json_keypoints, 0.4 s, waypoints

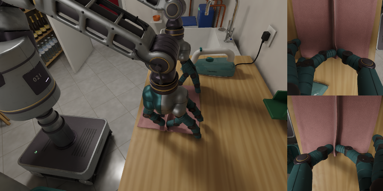R 909 -207 938, 2 14 -99, 100 -5 2, 5, tips 0 -20 228, 37 134 228, 0 13 230, -37 126 232. L 924 40 939, 1 -20 -98, -100 6 -2, 0, tips 0 20 230, 37 -126 232, 0 -9 228, -37 -126 232. Camera 934 -614 1489, -19 70 -69, 98 17 -9
{"right": {"points": [905.8, -223.8, 1056.7, 896.1, -206.6, 937.6, 921.3, -207.9, 938.1], "thumb": [0.0, -20.4, 228.4], "index": [36.8, 134.0, 228.4], "middle": [0.0, 13.1, 230.4], "ring": [-36.8, 125.9, 231.5]}, "left": {"points": [922.3, 64.3, 1056.4, 913.8, 40.7, 938.7, 933.7, 39.5, 939.2], "thumb": [0.0, 19.6, 229.5], "index": [36.8, -125.6, 231.6], "middle": [0.0, -8.6, 228.0], "ring": [-36.8, -125.6, 231.9]}}

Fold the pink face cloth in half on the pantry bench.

{"right": {"points": [913.0, -224.2, 1096.7, 906.9, -207.1, 977.6, 926.9, -208.1, 978.1], "thumb": [0.0, -16.8, 229.0], "index": [36.9, 128.8, 230.3], "middle": [0.0, 8.4, 229.8], "ring": [-36.9, 124.7, 231.8]}, "left": {"points": [923.7, 64.4, 1095.3, 921.1, 39.5, 977.5, 941.0, 38.4, 979.0], "thumb": [0.0, -3.9, 219.1], "index": [36.9, -123.6, 232.3], "middle": [0.0, 18.4, 214.9], "ring": [-36.9, -125.0, 232.2]}}
